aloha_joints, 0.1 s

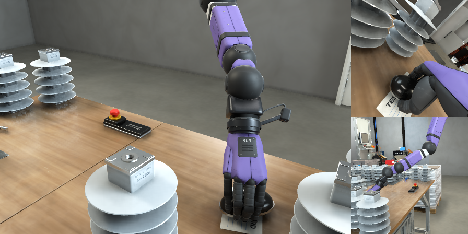R joints -41 15 56 8 -34 4, 419 342 23, 0 -1 -100, 87 50 -1, 56, tips 16 11 123, 21 81 123, 4 83 123, -13 84 120, -28 77 107. Torso joints 478. Base. Camera 883 490 428, -74 -52 -42, -57 82 -1
[-0.720, 0.254, 0.983, 0.145, -0.602, 0.071, 0.60, 0.016, 0.011, 0.123, 0.021, 0.081, 0.123, 0.004, 0.083, 0.123, -0.013, 0.084, 0.120, -0.028, 0.077, 0.107, 0.478, 0.000, 0.000, 0.000]

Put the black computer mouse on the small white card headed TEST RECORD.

[-0.719, 0.261, 0.954, 0.140, -0.577, 0.072, 0.44, 0.015, 0.038, 0.117, 0.021, 0.067, 0.122, 0.004, 0.070, 0.121, -0.012, 0.080, 0.120, -0.028, 0.077, 0.107, 0.478, 0.000, 0.000, 0.000]
